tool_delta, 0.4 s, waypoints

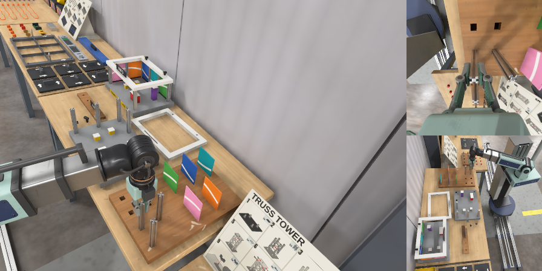R -81 700 505, 0 100 0, 78 0 62, 15. Base. Camera 805, 9 61 78, 99 -15 0

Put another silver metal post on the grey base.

R500500466500500500492 B500500500
